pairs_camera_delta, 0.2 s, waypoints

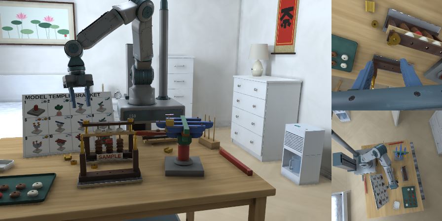R -347 -25 1123, 12 99 3, 80 -12 58, 49. Base. Camera 1217, 1 -98 -20

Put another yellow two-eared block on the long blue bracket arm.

position x=-50 y=+7 z=+17 rotation rx=-2.9 ry=+6.7 rz=-0.4 grip=-3 | base forward=+0 left=+0 turn_left=+0.0
